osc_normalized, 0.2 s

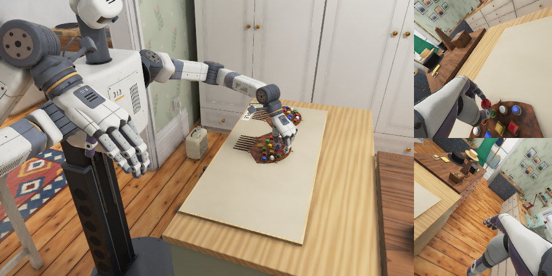R 400 -400 442, 0 0 -100, 100 0 0, 96, tips 15 -12 123, 21 106 124, 4 106 125, -13 107 122, -28 104 102. L 586 300 62, 0 0 -100, -84 54 0, 10, tips 15 -29 124, 15 -64 125, 6 -44 64, -10 -41 57, -22 -40 52. Base. Camera 738 -768 759, -34 78 -52, 92 38 -4

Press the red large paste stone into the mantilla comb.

[0.000, 0.000, 0.000, 0.000, 0.000, 0.000, -1.00, 0.000, 0.000, 0.000, 0.000, 0.000, 0.000, 0.000, 0.000, 0.000, 0.000, 0.000, 0.000, 0.000, 0.000, 0.000, -0.216, 0.155, 0.000, 0.004, -0.007, 0.020, 1.00, 0.000, 0.000, 0.000, 0.000, 0.000, 0.000, 0.000, -0.006, -0.003, 0.001, -0.006, -0.009, 0.000, 0.000, 0.000, 0.000, 0.000, 0.000]
